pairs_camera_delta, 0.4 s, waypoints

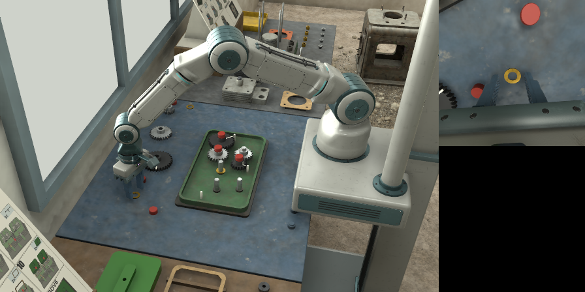R -252 131 1540, -1 80 60, -50 51 -69, 41. Base. Camera 1039, 1 -80 -60

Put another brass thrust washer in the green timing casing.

position x=+0 y=+11 z=+8 | base forward=+0 left=+0 turn_left=+0.0
